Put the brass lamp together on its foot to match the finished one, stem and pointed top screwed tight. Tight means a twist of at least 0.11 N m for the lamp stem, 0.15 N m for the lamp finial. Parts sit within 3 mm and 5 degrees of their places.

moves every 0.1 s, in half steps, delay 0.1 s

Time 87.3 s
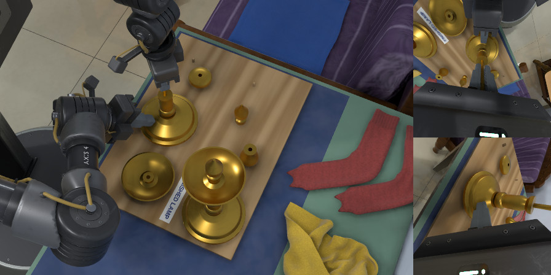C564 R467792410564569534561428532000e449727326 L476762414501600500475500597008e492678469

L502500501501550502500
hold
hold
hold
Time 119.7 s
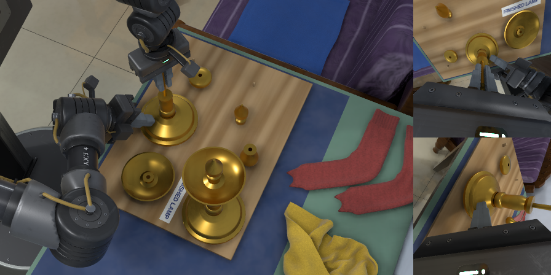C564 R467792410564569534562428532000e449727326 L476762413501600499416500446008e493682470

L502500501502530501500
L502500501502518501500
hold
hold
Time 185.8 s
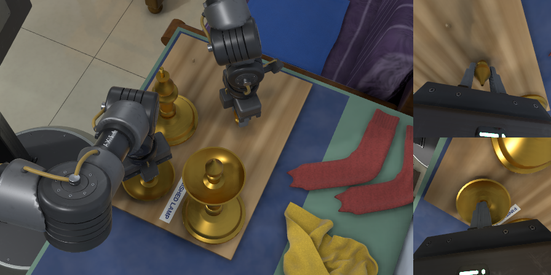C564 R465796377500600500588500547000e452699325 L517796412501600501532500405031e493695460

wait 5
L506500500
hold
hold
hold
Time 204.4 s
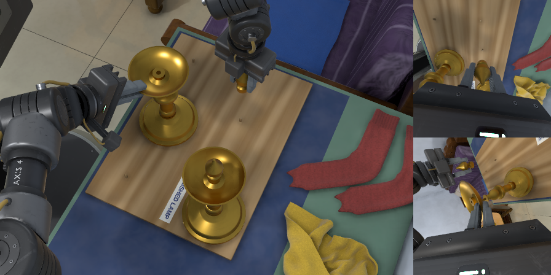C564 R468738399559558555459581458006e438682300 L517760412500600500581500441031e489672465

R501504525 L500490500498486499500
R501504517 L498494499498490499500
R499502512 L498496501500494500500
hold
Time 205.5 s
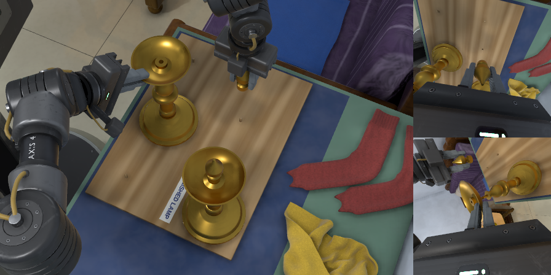C564 R468740405560558555459582459006e443681308 L517758413500600500587500451031e489672466

hold
hold
L498498499
hold
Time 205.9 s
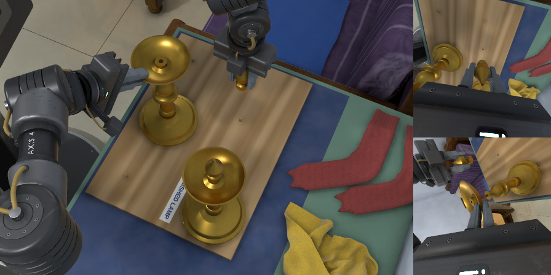C564 R468740405561558555459582459006e443680309 L516758413500600500587500451031e489672466

hold
R499500502
R497502503
R496502505
R497502503
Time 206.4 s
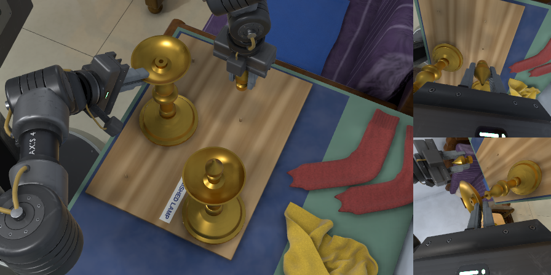C564 R468740406561558555459582459006e444680310 L516758413500600500587500451031e489672466

hold
hold
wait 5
R496498499
R496500499
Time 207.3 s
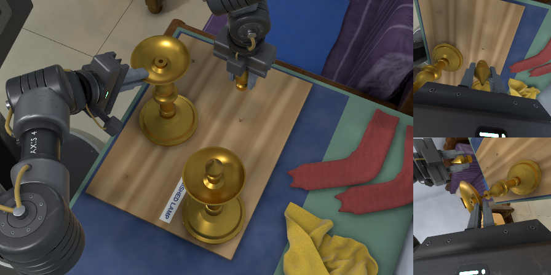C564 R468741406561558555459582459006e444681310 L516758413500600500587500451031e489672466

R496502499
R498504499
hold
R499504502
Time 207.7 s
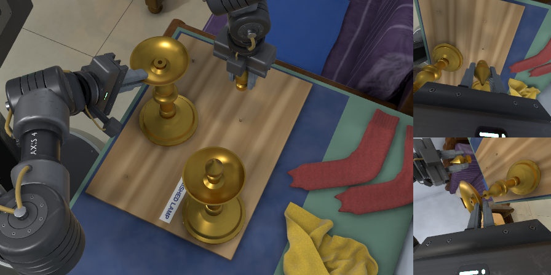C564 R468742406561558555459582459006e444682310 L516758413500600500587500451031e489672466

R499504502
R498504501
R498504499
R498506499
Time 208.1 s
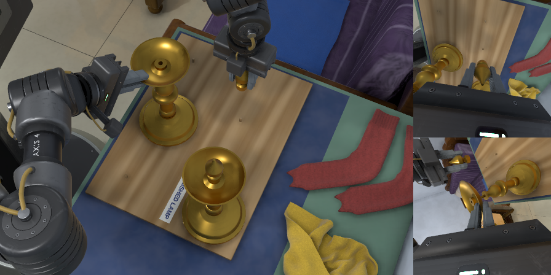C564 R468743406561558555459582459006e444683310 L516758413500600500587500451031e489672466

R498506499
R498504499
R498504499
R498504499
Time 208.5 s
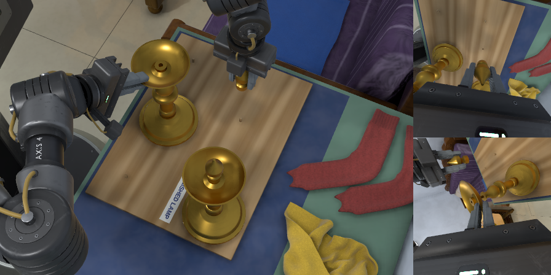C564 R468744406561558555459582459006e445686309 L516758413500600500587500451031e489672466

R498504499
R498504499
R498504499
R498504499
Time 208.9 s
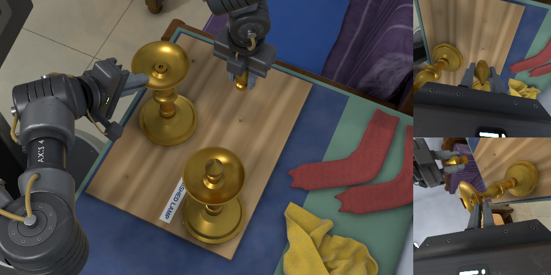C564 R468746406561558555459582459006e445687309 L516758413500600500587500451031e489672466

R498504501
R498506501
R498506501
R498506499500498500500
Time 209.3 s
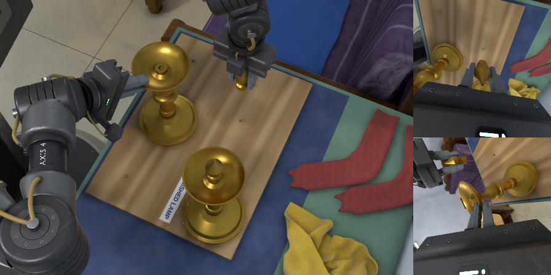C564 R468747406561558554459582459006e445689309 L516758413500600500587500451031e489672466

R498504499
R498504499
R498502501
R498504501
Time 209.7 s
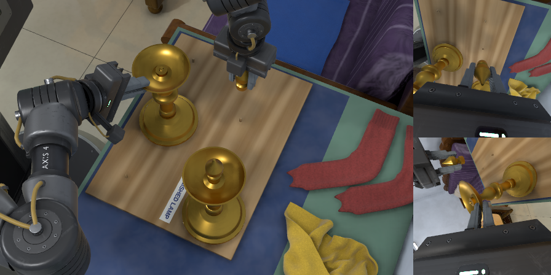C564 R468748406560558555459581459006e445691308 L516758413500600500587500451031e489672466

R498504499
R498504499
hold
R498500501
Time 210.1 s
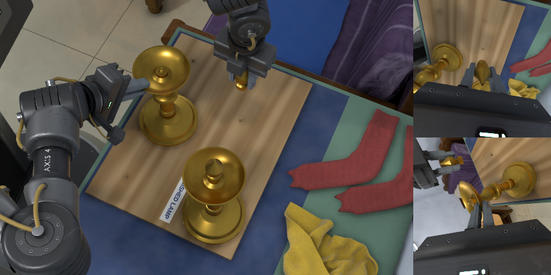C564 R468750406560558555459581459006e445693308 L516758413500600500587500451031e489672466

hold
R498500501
hold
R498500499
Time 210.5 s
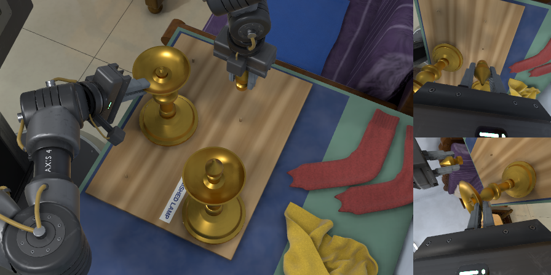C564 R468750406560558555459581459006e445694308 L516758413500600500587500451031e489672466

R498502499
hold
hold
hold
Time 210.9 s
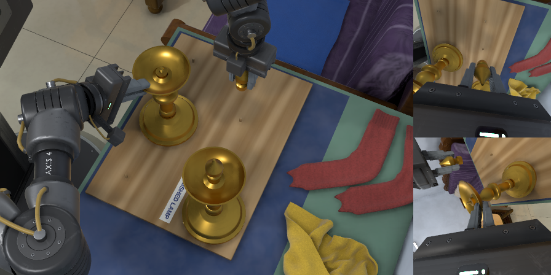C564 R468750406560558555459582459006e445695308 L516758413500600500587500451031e489672466

R498500501499500502514
R498500501499500502512
R498500501500500500500
hold
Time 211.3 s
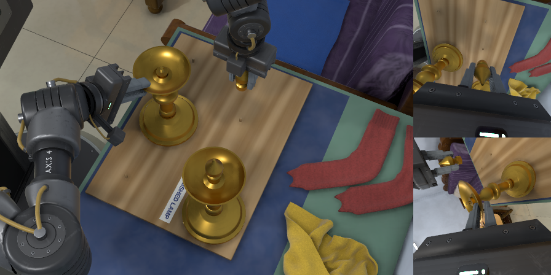C564 R467750406560558555458581459018e445694308 L516758413500600500587500451031e489672466

hold
hold
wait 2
R499498498 L498494499500498500500e496490499
R497496495 L496490499500496500500
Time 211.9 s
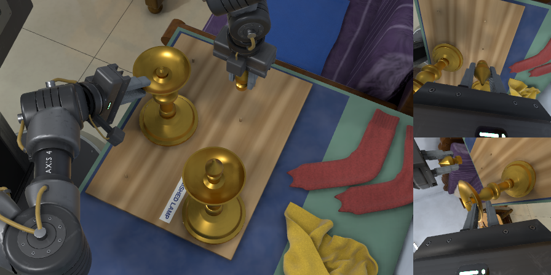C564 R467750406560558555459581459018e445694308 L516758413500600500587500451031e489671466

R492492491 L492482500500494500500e492476500
R488488490 L487476501500492500500
R483484487 L483466501500488500500
R480482484 L479464502500484500500e491472510
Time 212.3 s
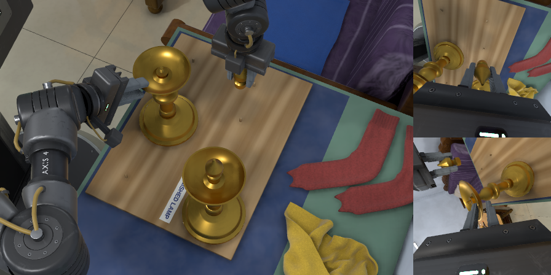C564 R466749404560558555459581459018e444693307 L515755413500600500589500454031e488668466

R473484478499496504500e483454480 L475460501500482500500e487462511
R470488475498492508482e468420474 L472458502500480500500e483456510
R473500478498490508500e469440470 L470462504500478500500
R483514480498490506500 L470470504500478500500
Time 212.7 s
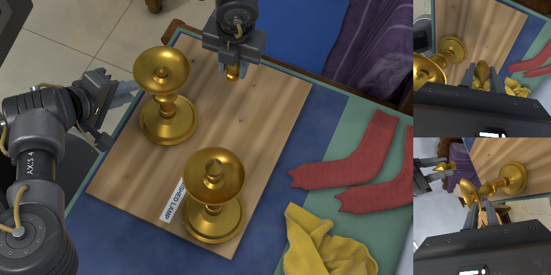C564 R461746400557560556458580457008e439680303 L510747413501600500594500467031e485660468

R489532487496492505500 L470476502499478502500
R496544486496494505500 L473478499499476502500e488478505
R498550487497496503500 L474480497499476502500e483470501
R495552488497496503500 L471478498500476500500
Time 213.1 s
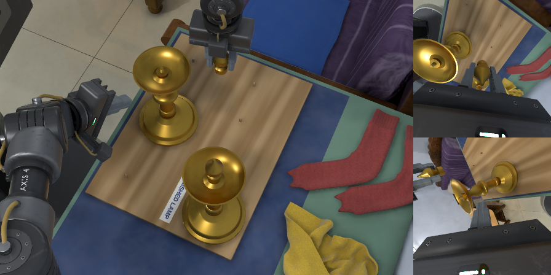C564 R459751397552563557457578454000e438686298 L505743413500600500598500480031e484657470

R494550492 L467478499500478500500
R497546497498498501500 L469482499500478500500
R502544501497502503500 L473486500500476500500
R503544505495504503500 L473488499500476500500
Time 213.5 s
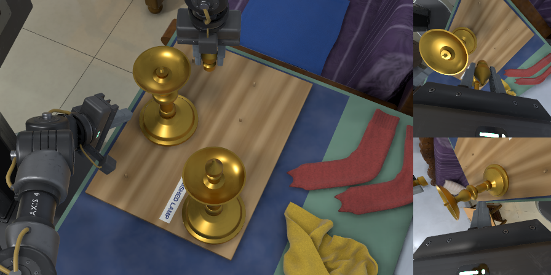C564 R459762396550565557457576451000e436701294 L498739413500600500600500498031e482653471

R504546509495508503500 L470490497500476500500e492482500
R502546513497510503500e524530534 L468490497500476500500e487474496
R504542516498512501500 L467494499500476500500
R505542518498514501500 L469496499499476502500
